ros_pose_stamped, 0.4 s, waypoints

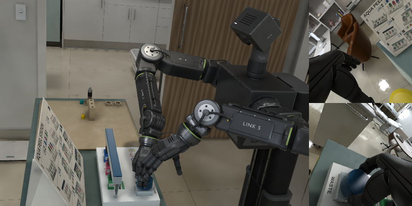R 426 88 85, -1 -1 -100, 41 91 -1, 45, tips 11 11 104, 20 68 105, 5 69 105, -8 34 49, -18 34 44. L 454 345 289, 0 0 -100, -100 0 0, 81, tips 13 10 103, 18 -89 104, 3 -90 105, -11 -90 102, -24 -88 86. Base. Camera 709 1143 836, -24 -89 -39, -97 21 11
right_pose: {position: {x: 0.4257, y: 0.0885, z: 0.0851}, orientation: {x: -0.209, y: -0.978, z: 0.005, w: 0.002}}
right_gripper: {position: 0.0451}
right_thumb: {thumb_x: 0.0113, thumb_y: 0.0106, thumb_z: 0.1045}
right_index: {index_x: 0.0201, index_y: 0.0678, index_z: 0.1051}
right_middle: {middle_x: 0.0048, middle_y: 0.0686, middle_z: 0.1051}
right_ring: {ring_x: -0.0081, ring_y: 0.0340, ring_z: 0.0485}
right_little: {little_x: -0.0180, little_y: 0.0339, little_z: 0.0437}
left_pose: {position: {x: 0.4538, y: 0.3446, z: 0.2889}, orientation: {x: 0.707, y: -0.707, z: 0.000, w: 0.002}}
left_gripper: {position: 0.0806}
left_thumb: {thumb_x: 0.0126, thumb_y: 0.0103, thumb_z: 0.1033}
left_index: {index_x: 0.0177, index_y: -0.0890, index_z: 0.1043}
left_middle: {middle_x: 0.0033, middle_y: -0.0895, middle_z: 0.1053}
left_ring: {ring_x: -0.0106, ring_y: -0.0901, ring_z: 0.1021}
left_little: {little_x: -0.0237, little_y: -0.0879, little_z: 0.0857}
base: {forward: 0.0000, left: 0.0000, turn_left: 0.000}

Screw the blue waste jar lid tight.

right_pose: {position: {x: 0.4259, y: 0.0886, z: 0.0844}, orientation: {x: -0.593, y: -0.805, z: 0.001, w: 0.001}}
right_gripper: {position: 0.0304}
right_thumb: {thumb_x: 0.0147, thumb_y: 0.0260, thumb_z: 0.1026}
right_index: {index_x: 0.0195, index_y: 0.0608, index_z: 0.1049}
right_middle: {middle_x: 0.0050, middle_y: 0.0591, middle_z: 0.1034}
right_ring: {ring_x: -0.0081, ring_y: 0.0350, ring_z: 0.0475}
right_little: {little_x: -0.0180, little_y: 0.0349, little_z: 0.0426}
left_pose: {position: {x: 0.4532, y: 0.3439, z: 0.2895}, orientation: {x: 0.707, y: -0.707, z: 0.000, w: 0.001}}
base: {forward: 0.0001, left: -0.0001, turn_left: 0.000}
